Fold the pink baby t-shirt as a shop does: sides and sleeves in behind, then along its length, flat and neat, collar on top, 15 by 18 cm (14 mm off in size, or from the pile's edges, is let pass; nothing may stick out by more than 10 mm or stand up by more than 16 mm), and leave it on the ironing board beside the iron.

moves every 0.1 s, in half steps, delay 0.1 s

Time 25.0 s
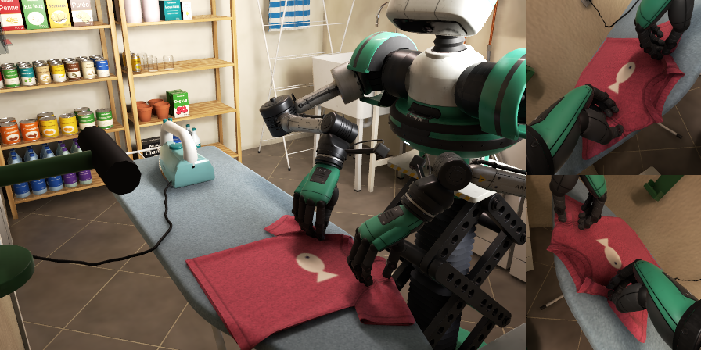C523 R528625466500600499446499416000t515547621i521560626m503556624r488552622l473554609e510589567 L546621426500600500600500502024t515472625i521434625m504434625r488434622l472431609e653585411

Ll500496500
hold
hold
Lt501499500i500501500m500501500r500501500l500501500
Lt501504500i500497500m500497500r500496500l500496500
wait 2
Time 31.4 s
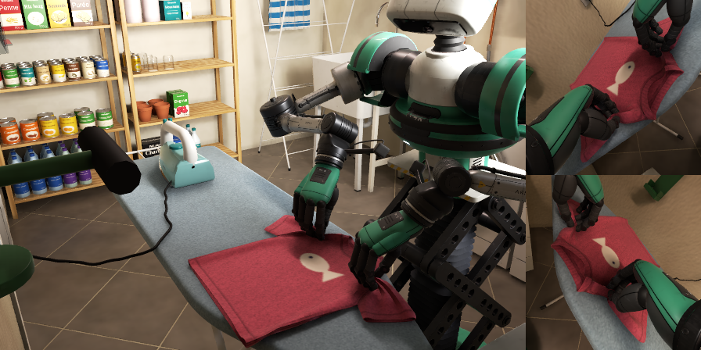C523 R528625466500600499446499416000t515547621i521560626m503556624r488552622l473554609e510589567 L546624426499600500600501502000t517455620i521440624m504440624r488442622l472440610e654585412

Lt502481491i499515495m500506498
L502508501t502479489i499517494m500506498r500502500l500502500
Lt503478488i499518493m501507498
Lt503477488i499519493r500502500l500502500
L502506501t503477487
Lt503476487m500507497r500502500
Li500520492l500501500
Lt503475487
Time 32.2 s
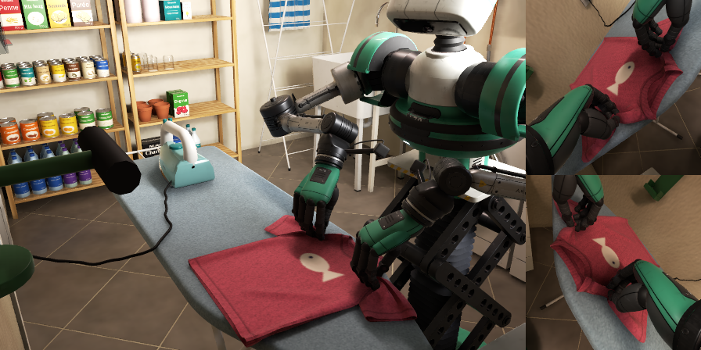C523 R528625466500600499446499416000t515547621i521560626m503556624r488552622l473554609e510589567 L546624426499600500600501502000t517455621i520440625m504443624r488445622l472443610e654585412

Lm501507497r500501500l500501500
Lt502475486m501507497l500501500
Li497521492r500501500
hold
hold
Lt502474486m500507497r500501500l500501500
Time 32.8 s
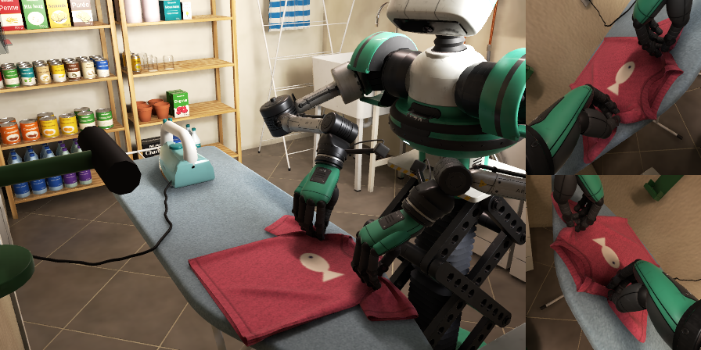C523 R528625466500600499446499416000t515547621i521560626m503556624r488552622l473554609e510589567 L546623426499600500600501502000t517455621i521440626m505445624r488447622l472445610e654585412

R498500499
R497498498 L503506500
R495494497 L506502502i499522491
R493488495 L506498502500500497500t503473485l501501500
R495484497 L506492502m501508497r500501500
R497480498501500498500 L506486502
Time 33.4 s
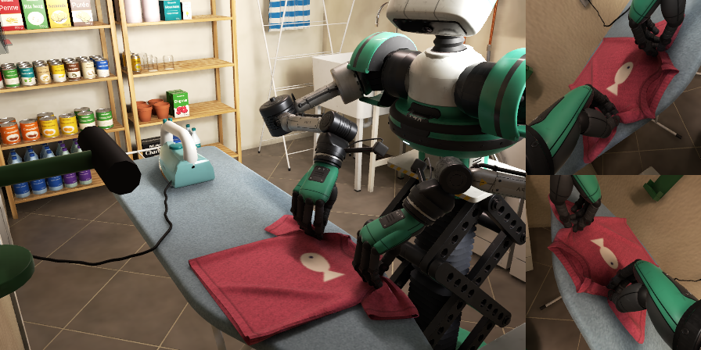C523 R527623466500600499446499416000t515547621i521560626m503556624r488552622l473554609e510589567 L547623427500600500600500502000t516454621i517440626m504445624r488448622l472446610e654584412

R497478500 L505482503
R497478500 L503482502i503523491
R497478500502500501500 L503480502
R499474502 L502476504
R498468503 L499470504
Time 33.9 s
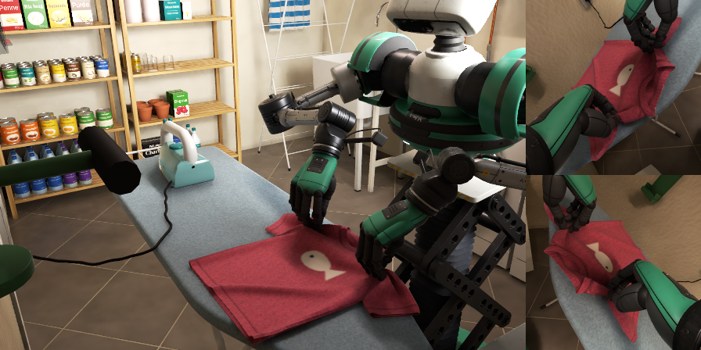C523 R526618466500600500447500416000t515547621i521560626m503556625r488552622l473554609e509587566 L548619427501600500600499502000t516454622i516440626m504445624r488448622l473446610e655582411

R498464506 L498464506
R497458508 L497460508l500501500
R497454510 L496456509
R496452512 L495452511498500499500
R495448514 L495448514
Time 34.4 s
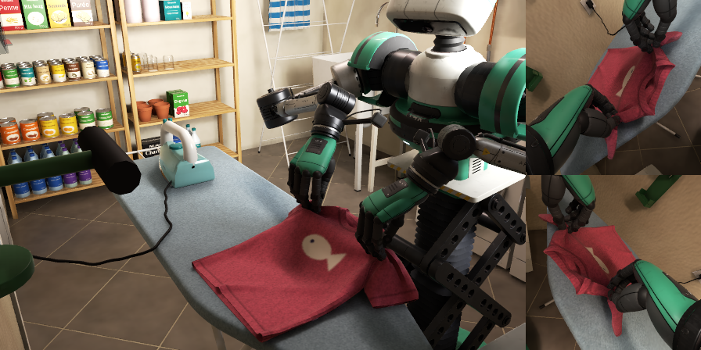C523 R526608467500600500447500415000t515547621i521560626m503556625r488552622l473554609e508583565 L548609429501600500600499502000t516454622i516440626m504445624r488449622l473447610e652582410

R495448514e490472503 L495446514
R494448515e492470504 L492446514
R494446515 L492446514
R494448515 L494448515
R495450514 L494450515
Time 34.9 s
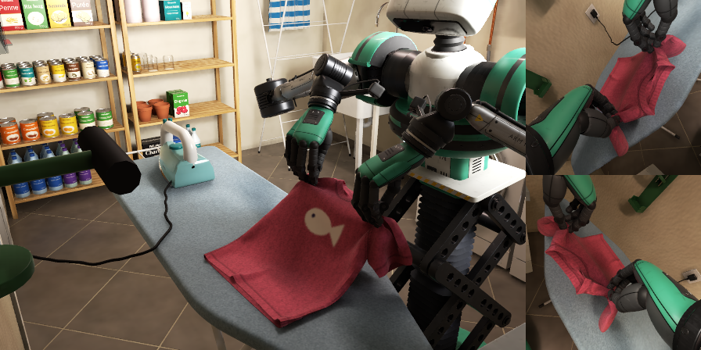C523 R524594471500600500447500416000t515547621i521560626m503556625r488552622l473554609e506576566 L546595433501600500600499502000t516454622i516440626m504445624r488449622l473447610e642583408

R496450517 L494450515
R497452518 L496452517
R497452522 L496450519501498498500
R498450523501502498500 L498450523
R497448525502502497500 L499448526501500498500
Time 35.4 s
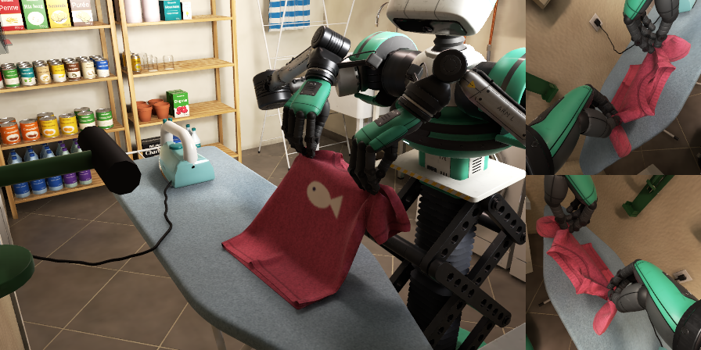C523 R523581476500600500447500415000t515547621i521560626m503556625r488552622l473554609e505570567 L545581437501600500600499503000t516454622i516440626m504445624r488449622l473447610e630582407

R499448526502500497500e496470509 L499448526e456470496
R500448527e494458518 L499448526502500497500e466456493
R502450528502500497500e497454522 L500450527e470452494
R502450528e499460519 L502452528502500497500e472452495
R504452530502500497500e501462520 L502452528502500497500e475452497
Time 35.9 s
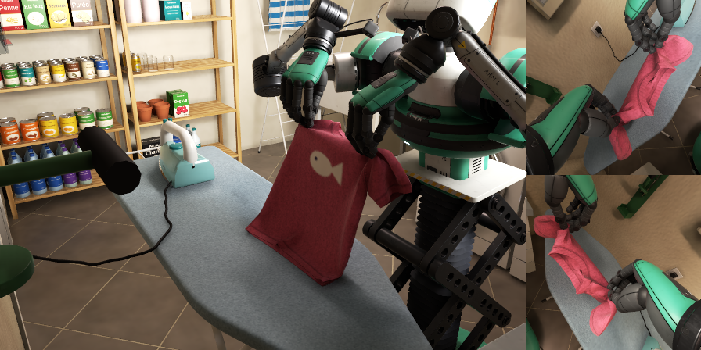C523 R523567483503600502446503416000t515547621i521560626m503556625r488552622l473554609e503561570 L545568444503600501600497503000t516454622i516440626m504445624r488449622l473447610e620573406

R504456530502500497500e503458524 L503454527502500497500e478452499
R503458527502500497500e505454528 L504458525502500497500e483454500
R504462525502500497500e504458525 L506462526e487456501
R505462523502500497500t504525486e504468518 L505464523501500498500e492456501
R507466522502500497500e506470519 L507466522502500497500e493458503
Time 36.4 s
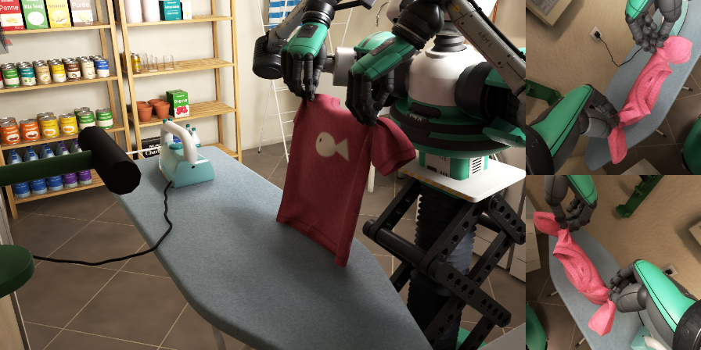C523 R524555490505600503446506416000t515547621i521560626m503555624r488552622l473554609e504550576 L546556452506600503600494503000t516454622i516440626m504445624r488449622l473447610e614560406

R509468521i499478491e508468520 L508468520e498458503
R509472521502500497500e506476516 L509470521501500498500e500462503
R511472520e505482511 L509472521501500498500e503464502
R512472521501500496500t503524486i493481492l500499500e508476516 L511472520502500497500e501462506
R512474521e509474521 L512474518502500497500e498468506
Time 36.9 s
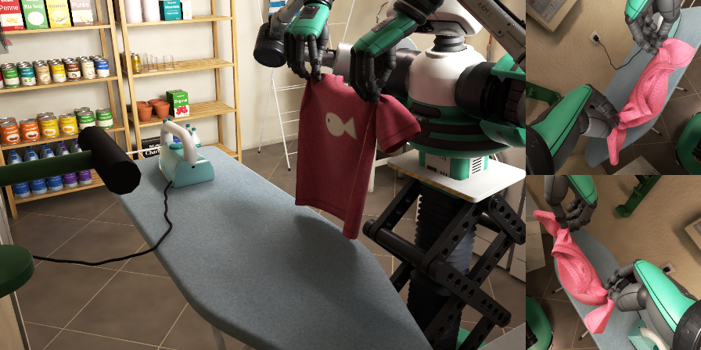C523 R526547496508600505447508416000t516550621i527555625m503555624r488552622l473554609e506543581 L548548458509600504600491502000t516454622i516440626m504445624r488449622l473447610e614549406

R512476521502500497500e508478516 L512476521502500497500e501470506
R513478519i497480491m502491496 L514478522e504472505
R515480520502500497500 L515478520501500498500e501476506
R515480520e508482516 L516480519502500497500e498480506
R516482519502500497500i492487493r500499500e512476521 L516482519502500497500e501478506
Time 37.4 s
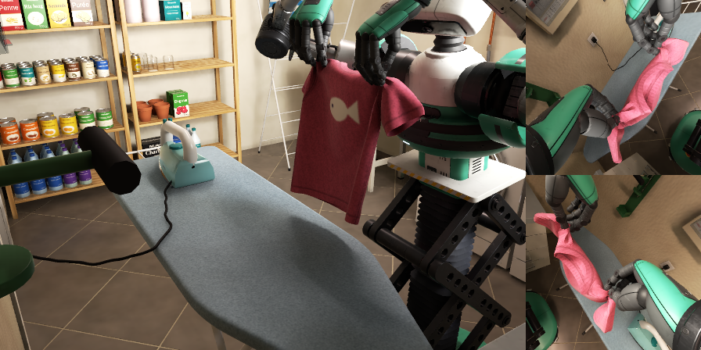C523 R529541502511599506447511416000t516552620i528553624m503556625r488552622l473553609e508538584 L551541463511599505599489502000t516454622i516440626m504445624r488449622l473447610e614541408

R516484516i492488494e510480517 L514484518e509476504
R510492510i493487494e503494507 L510492510501500498500e508486503
Ri495485493 Le504494501
R500500500
hold
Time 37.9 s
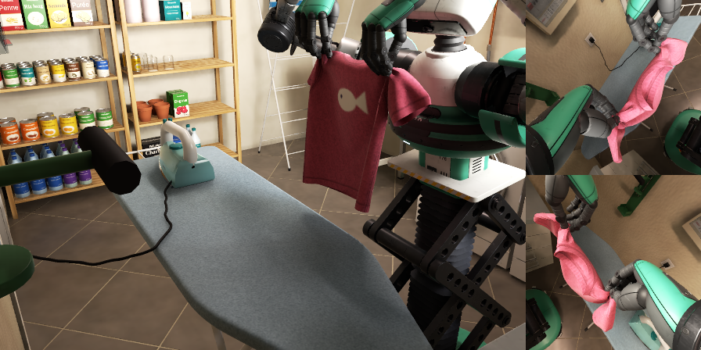C523 R532538505512599507447512416000t514553619i524554625m503558625r488551622l473553609e509534587 L554538467513599507599487502000t516454622i516440626m504445624r488449622l473447610e615537409

hold
hold
Ri497483492
hold
Ri495484492
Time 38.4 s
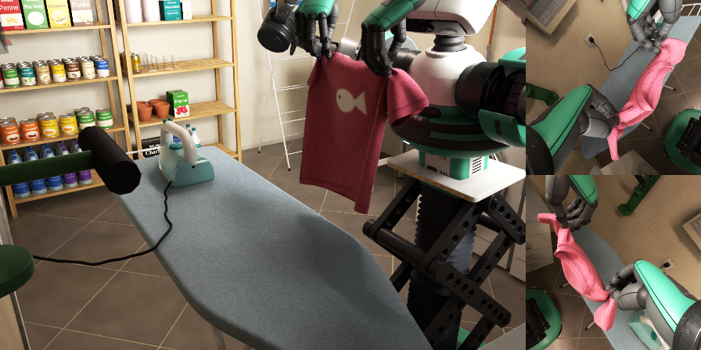C523 R532538505512599507447513416000t514553619i525554625m503558625r488551622l473553609e509534587 L554539467513599507599487502000t516454622i516440626m504445624r488449622l473447610e615537409

Ri493488494
hold
Rt506518489i497485493
Rm502486494
hold
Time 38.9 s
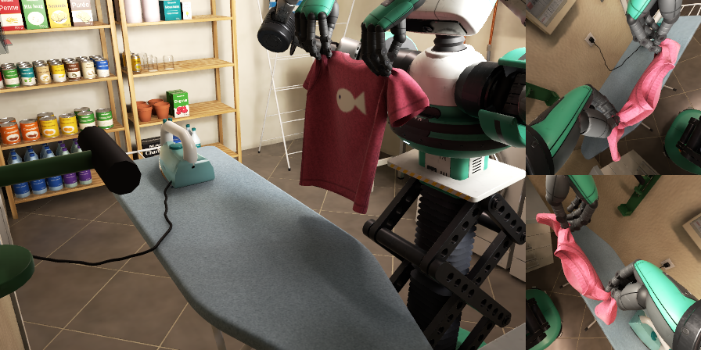C523 R532538505512599507447513416000t513555618i522552624m503560626r488551622l473553609e509534587 L554539467513599507599487502000t516454622i516440626m504445624r488449622l473447610e615537409

hold
hold
hold
hold
hold
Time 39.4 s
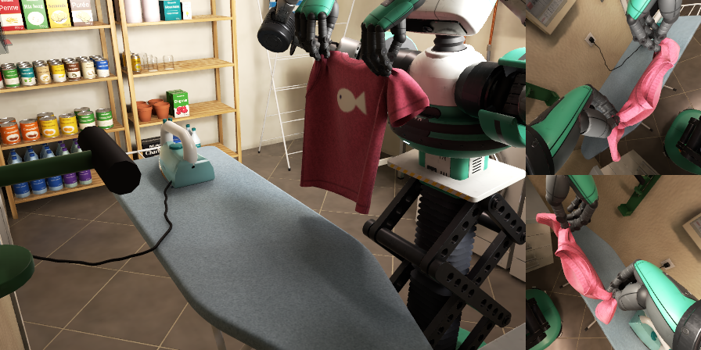C523 R532538505512599507447513416000t510555618i519553624m502561627r488551622l473553609e509534587 L554539467513599507599487502000t516454622i516440626m504445624r488449622l473447610e615537409

hold
hold
hold
hold
hold
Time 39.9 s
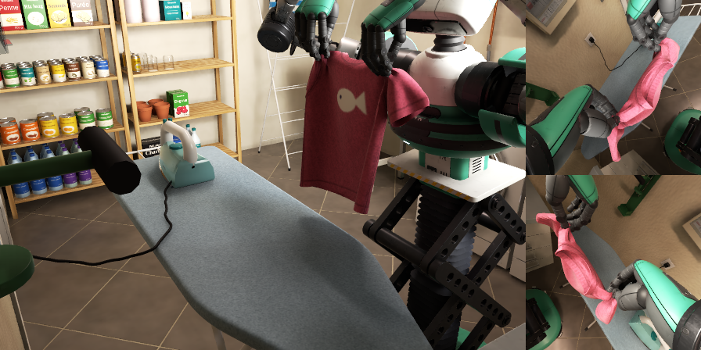C523 R532538505512599507447513416000t510555618i519553624m502561627r488551622l473553609e509534587 L554539467513599507599487502000t516454622i516440626m504445624r488449622l473447610e615537409

hold
hold
R508498506501500496500 L508498506502500497500
R517500510503500492500 L517498510503500492500
R521500512504500491500 L521500512504500491500
R519500511506500492500 L519500511506500492500
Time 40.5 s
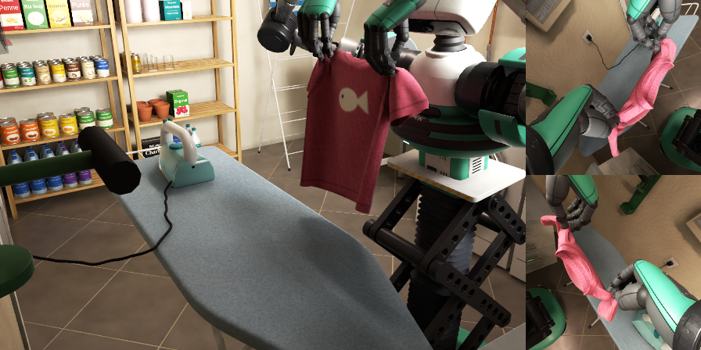C523 R535538507516598509447516416000t510555618i519553624m502561627r488551622l473553609e509534588 L557539468517598508599483502000t516454622i516440626m504445624r488449622l473447610e615537409

R517502510506500492500 L516500509505500493500
R516502509504500491500e504494508 L514500508505500493500
R514502508504500491500e508488513 L514498508504500491500
R511502508504500491500e507490510 L513498509504500491500e510490500
R510502507504500491500 L511500508505500493500e516486502
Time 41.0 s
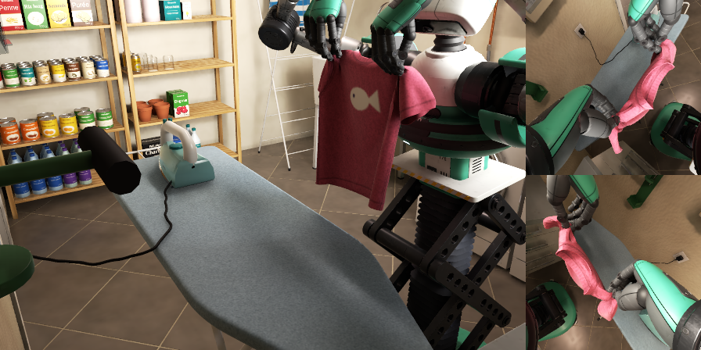C523 R539538509523596513449524417000t510555618i519553624m502561627r488551622l473553609e510533589 L561539471524596513597476501000t517454622i516440626m504445624r488449622l473447610e615537409

R511502505505500493500 L509502504505500493500e510494500
R509508504505500493500 L508504503505500493500e503500500
R508512503503500492500 L506508502505500493500
R505518503503500492500 L507518505503500492500
R505522503505500493500 L507524505503500492500
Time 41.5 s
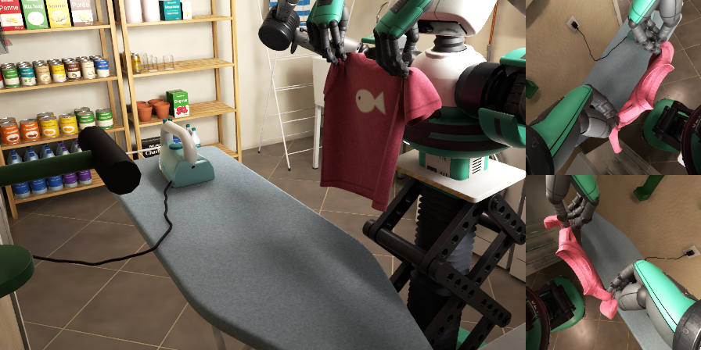C523 R542540511530594516451530418000t510555618i519553624m502561627r488551622l473553609e510533589 L563540472529594517595470500000t517454622i516440626m504446624r488449622l473447610e617535409

R505530503505500493500 L505528503505500493500
R503532502503500495500 L504532501505500493500
R502532501503500495500 L504534501502500494500
R502532501502500494500 L502532501502500494500
R502532501501500496500 L500532500
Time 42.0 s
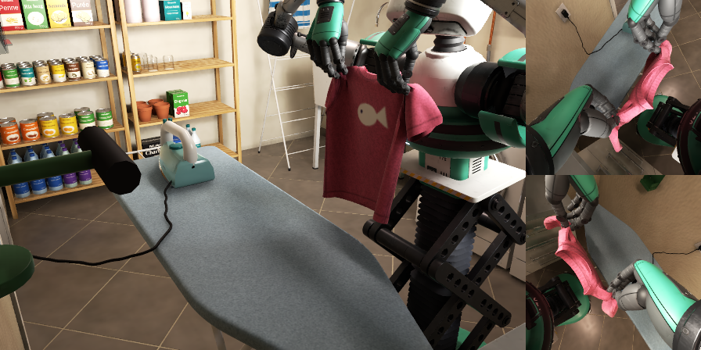C523 R543549511535592520453536419000t509555618i519553624m502561627r488551622l473553609e509537591 L565548473535592519593464499000t517454622i516440626m504446624r488449622l473447610e618540408

R500532500502500497500 L498532499502500497500
R497532498502500497500 L498532499
R495532497502500497500 L497532498502500497500
R494534498 L497534498
R494536498501500498500 L494536498502500497500
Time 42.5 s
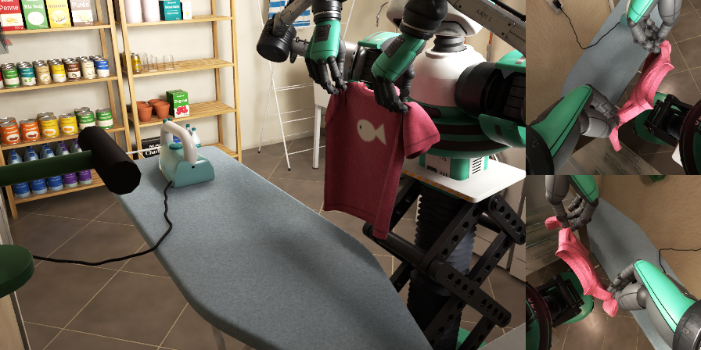C523 R542557511538590521454539420000t509555618i519553624m502561627r488551622l473553609e508542593 L564557473538590521592461498000t517454622i516440626m504446624r488449622l473447610e620544406

R492538497500500497500 L493538495
R492538497e500514510 L493540495e511512498
R492540494501500498500e502510511 L491540496
R492536494e499514504 L492536494501500498500
R495524497e499512502 L495524497
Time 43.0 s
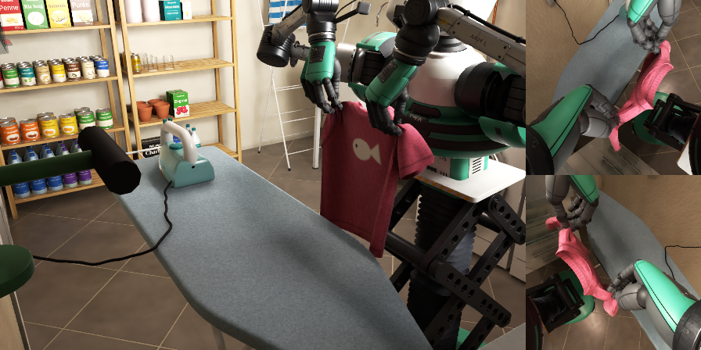C523 R540568510540589522455540420000t509555618i519553624m502561627r488551622l473553609e508546595 L562568471539589522592460497000t517454622i516440626m504446624r488449622l473447610e622548405

L498508499
hold
hold
hold
hold
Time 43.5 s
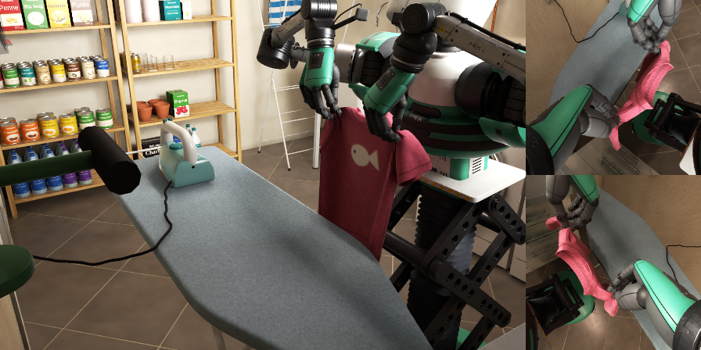C523 R540570510540589522455540420000t509555618i519553624m502561627r488551622l473553609e508548596 L562570471540589522591460497000t517454622i516440626m504446624r488449622l473447610e622549405

hold
R486516492 L487516494
R473534486501500498500 L475534487500498500500
R467540484 L468542482
R466538483 L467542481
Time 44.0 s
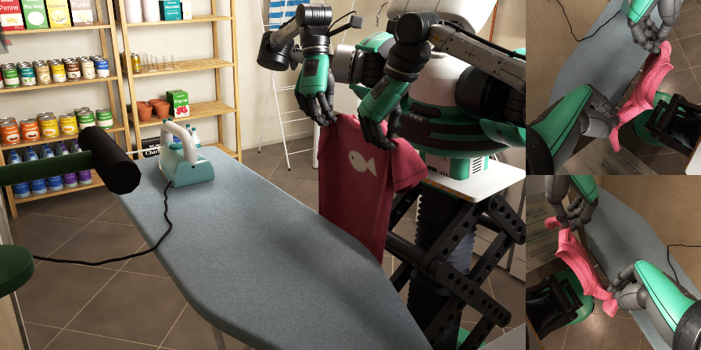C523 R536575508540589523455541421000t509555618i519553624m502561627r488551622l473553609e508550595 L558575469540589523591460498000t517454622i516440626m504446624r488449622l473447610e622551405

R468538482 L468538482500500500500
R470536484500500500500 L471536482
R468536482 L469536481500500500500
R467534481500500500500 L467534481
R467532481 L467532481
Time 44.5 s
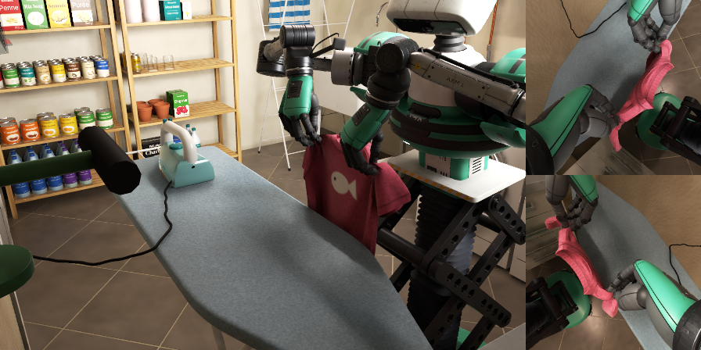C523 R528585503541588523455541421000t509555618i519553624m502561627r488551622l473553609e507555594 L549585464541589523591459498000t517454622i516440626m504446624r488449622l473447610e620556405

R466530483 L468532482500498500500
R466530483 L468532482
R467528481e497506490 L467528481
R467528481e497504490 L465528480
R465526480 L465528480
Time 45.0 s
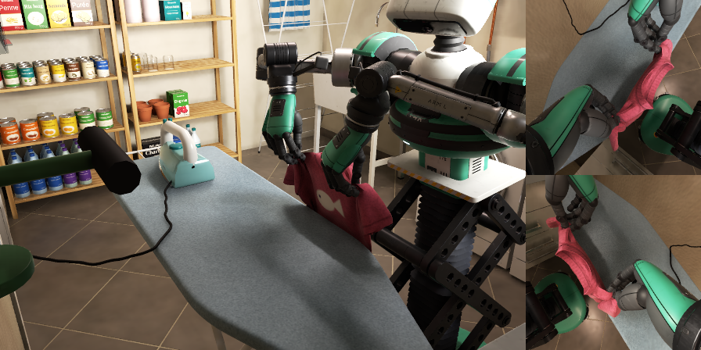C523 R518593498541588523455542421000t509555618i519553624m502561627r488551622l473553609e506558590 L540593459541588523591458498000t517454622i516440626m504446624r488449622l473447610e615559405

R463526479 L465526480e485502504
R462524481500500500500 L465526480
R464524482 L465524480
R465524480 L465524480
R463520479 L463522479
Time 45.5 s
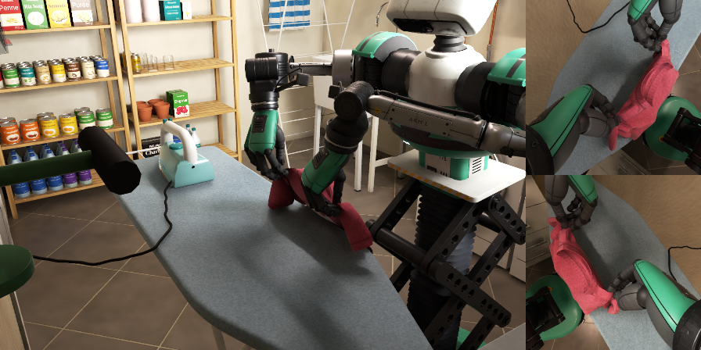C523 R509601492541588523456542421000t509555618i519553624m502561627r488551622l473553609e505560586 L530601453541588523591458498000t517454622i516440626m504446624r488449622l473447610e610561407

R461518479 L462520481
R461518479 L461518479
R461516479 L462516478499500502500
R461516479498500503500 L462516478
R459514478 L460514477498500503500
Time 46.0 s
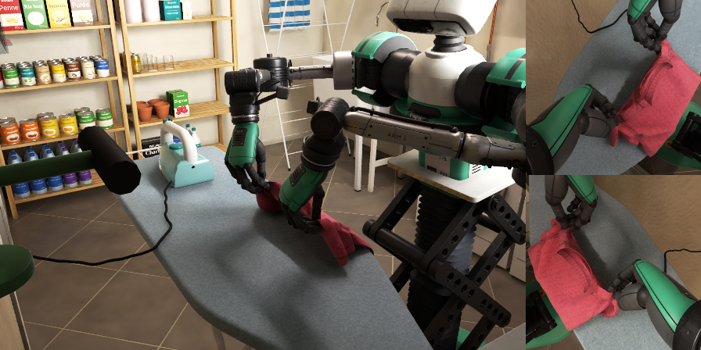C523 R498606486541588523456542421000t509555618i519553624m502561627r488551622l473553609e504563579 L520606448541588523591459498000t517454622i516440626m504446624r488449622l473447610e604564409

R460514477498500503500 L460514477497500505500
R460512477498502506500 L459512478497500505500
R459512478498502506500e499496474 L459512478497500505500e476498513
R459510478497500505500 L460512477498500506500e476496513
R461510479497500505500 L462510478498500506500
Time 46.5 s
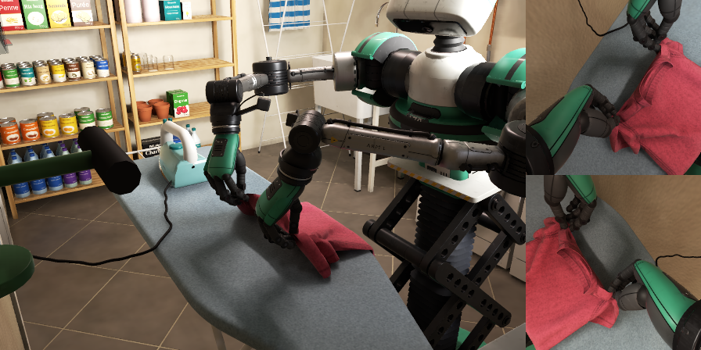C523 R487610480538590522454539420000t509555618i519553624m502561628r488551622l473553609e503564571 L509610441538590521592462499000t517454622i516440626m504446624r488449622l473447610e596565413

R463508479497500505500 L463510479497500505500
R465510480497500505500 L465510480497500505500
R464508482498500506500 L467508481497500505500
R466508483497500508500 L467508481495500507500
R467506481495500507500 L467508481495500507500
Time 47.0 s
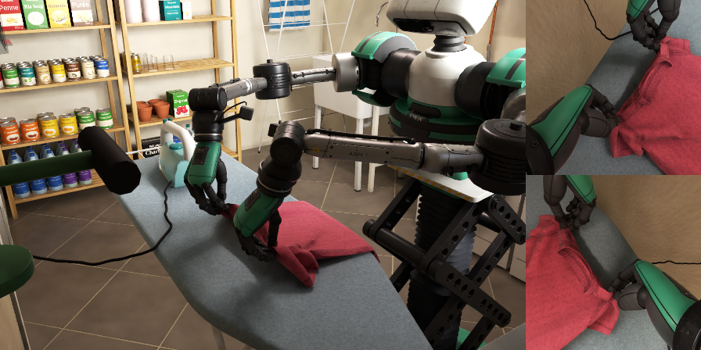C523 R477612474534592520453535419000t509555618i519553624m502561628r488551622l473553609e504564564 L499612436534592519594465499000t517454622i516440626m504446624r488449622l473447610e590565417

R468506482495500507500 L468506482497500508500
R470508484497500508500 L468506482497500508500
R470508484497500508500 L471508482495498507500
R470506484494500508500 L470508484494500508500
R471504482494500508500 L470506484494500508500
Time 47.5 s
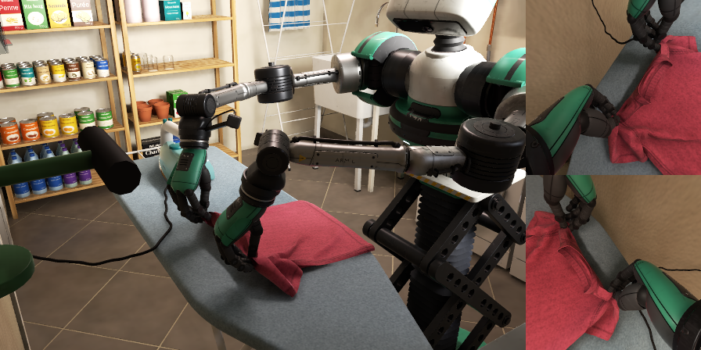C523 R468615469529594516451529418000t509555618i519553624m502561628r488551622l473553609e505565557 L490615431528595516596471501000t517454622i516440626m504446624r488449622l473447610e584566421

R472504485496502509500 L472504485496500509500
R472504485496500509500 L473504486496500509500
R473504486496500509500 L476504485494500508500
R486502492 L484502491497500505500
L495500497t503473485
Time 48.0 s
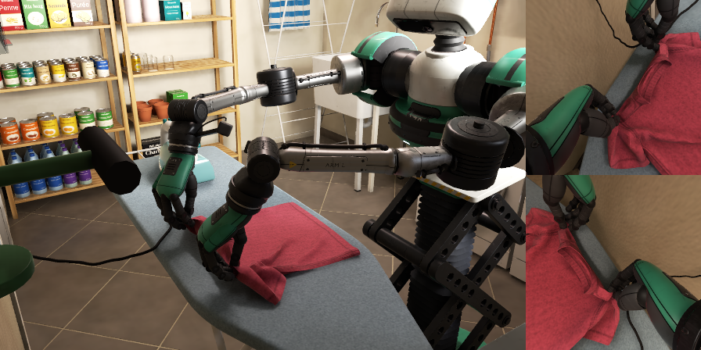C523 R461616465522597513449522417000t509555618i519553624m502561628r488551622l473553609e507565551 L482616426522597512598478502000t517454622i516440626m504446624r488449622l473447610e580567425

R500498500499500502500
Lr500501500
Lm500508496
Li503523490
R500500500t509515492i501486493m503485493r500501500 L500500500t503476487i503522491m500507497r500499500l500499500
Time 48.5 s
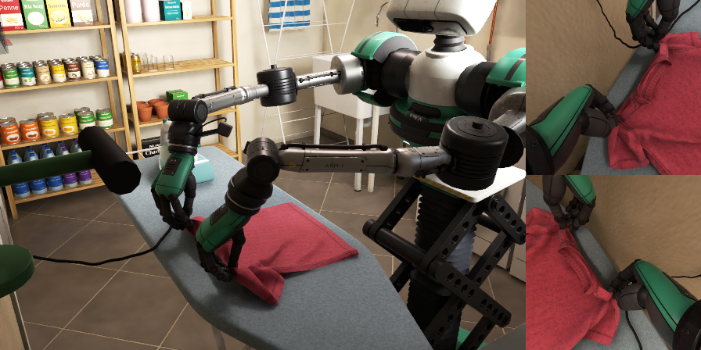C523 R460616465521597512449521417000t509555618i519553624m502561628r488551622l473553609e507566551 L482616426521597512598479502000t517454622i517440626m504446624r488449622l473447610e580567426

R499502502t507502499i501493496m502490495r500504500l499503500 L500502500t499489495i501514495m501502499r500496500l499496500
R499504502t505484505i501504500m502497497r500508500l500508500 L501502498t496507501i499503498m500492502r500493500l500495500
Rt504477506i499509501m501500497r500510500 L500502497t497514502i503499499m500490502r500493499l500491500
R498502499t505475508m501498498l500507500 L500502497t495514503i501500499m500491502r500493500l500494500
Rt507470507i499513502m501502498r500507500l500508500 Lt497515502i500494500m500493501r500492500l501493500
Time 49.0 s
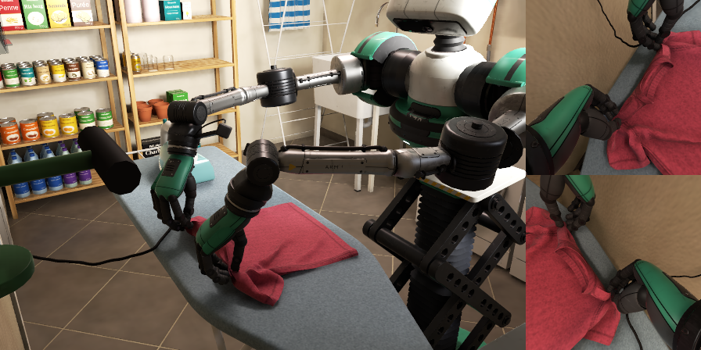C523 R460617465521597512448521417002t512543621i521558625m504561625r488560622l473560609e507566551 L482617426521597512598479502007t516463623i521440625m504440625r488442621l473440610e580567426

R498500499t502488502i500506501m500503500 L500500500t499507501l500494500
Rt500495500i500505500m500506500r500505500l500506500 L498500499499500502500t500505500i500494500m500495500r500494500l500493500
R497498500499500502500t499501500 L498498499m500497500
R497498500t499499499i500503499m500505500r500505500l500505500 L498498499t501504500i500495501m500495500r500495500l500495500
Rt499498499i500503500m500504500r500504500l500504500 Li500496500r500496500l500496500
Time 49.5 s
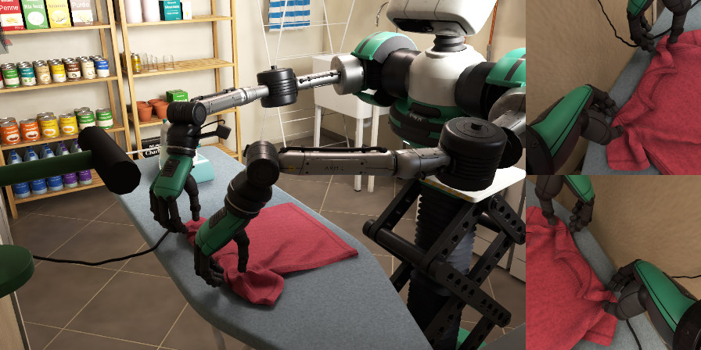C523 R459617465520597512448521417027t516525625i521567625m504567625r488567622l472569609e507566551 L482617425520597512598479502026t514473625i521433625m504433626r488433622l473431610e579567426

R498498499499500502500t499496499i500504500m500505500r500505500l500505500 L498498499499500502500t500504500i500496500m500496500r500495500l500495500
Rt500496500i500504500r500504500l500504500 L498496499t500503500i500497500m500497500
R498498499499500502500t500497500i500504500m500503500r500503500l500503500 L498496499499500502500t500504500i500497500m500497500r500496500l500497500
R498496499498500503500t500497500i500504500m500503500r500503500l500503500 L498498499499500504500t500504500i500496500m500496500r500497500l500497500
R497496500 L498498499
